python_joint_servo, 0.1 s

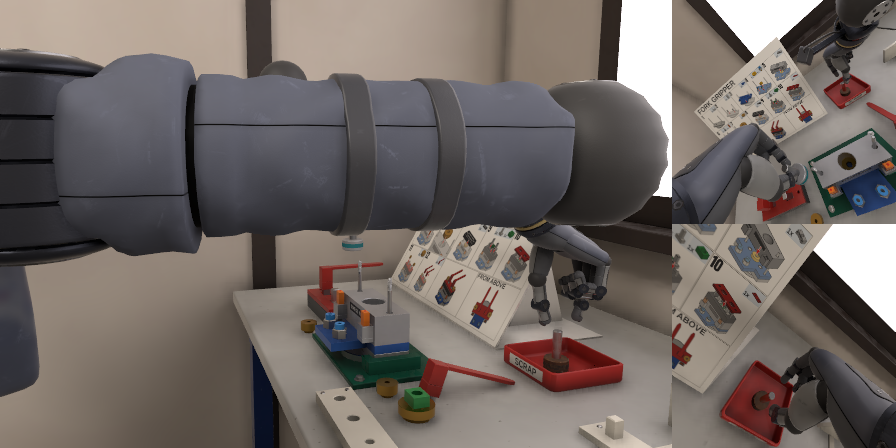R joints 90 46 -94 79 55 -73 75, 680 -344 83, 1 0 -100, 82 -58 0, 20, tips 15 22 124, 15 72 126, 6 43 74, -10 40 66, -21 40 59. L joints 72 3 -45 78 42 -92 21, 624 -47 191, 0 0 -100, -86 51 0, 2, tips 18 -34 124, 16 -56 125, 6 -45 62, -10 -43 56, -22 -42 51. Torso joints 580. Base. Camera -73 -542 308, 79 60 -15, 60 -80 0
right.servo_j([1.574, 0.799, -1.647, 1.376, 0.962, -1.280, 1.310])
right.gripper.move(0.020)
right.move_thumb(0.015, 0.022, 0.124)
right.move_index(0.015, 0.072, 0.126)
right.move_middle(0.006, 0.043, 0.074)
right.move_ring(-0.010, 0.040, 0.066)
right.move_little(-0.021, 0.040, 0.059)
left.servo_j([1.257, 0.046, -0.781, 1.369, 0.725, -1.608, 0.368])
left.gripper.move(0.002)
left.move_thumb(0.018, -0.034, 0.124)
left.move_index(0.016, -0.056, 0.125)
left.move_middle(0.006, -0.045, 0.062)
left.move_ring(-0.010, -0.043, 0.056)
left.move_little(-0.022, -0.042, 0.051)
torso.move(0.580)
base.move(0.000, 0.000, 0.000)

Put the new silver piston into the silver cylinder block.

right.move_index(0.015, 0.071, 0.126)
left.servo_j([1.241, -0.015, -0.811, 1.391, 0.712, -1.611, 0.399])
left.gripper.move(0.000)
left.move_thumb(0.018, -0.043, 0.122)
left.move_index(0.017, -0.048, 0.123)
left.move_middle(0.006, -0.045, 0.063)
left.move_little(-0.021, -0.041, 0.051)
